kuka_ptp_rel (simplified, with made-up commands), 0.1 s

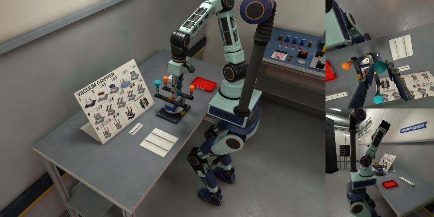R joints 25 26 102 114 -27 73 86, 222 312 1085, 1 1 -100, -1 100 1, 39. Torso joints 330. Base. Camera -275 1211 1857, 41 -63 -65, -84 -54 0

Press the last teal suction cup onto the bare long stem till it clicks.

PTP_REL {A1 3.53, A2 1.22, A3 3.90, A4 2.01, A5 -0.33, A6 0.39, A7 0.88}
GRIP(29.2)
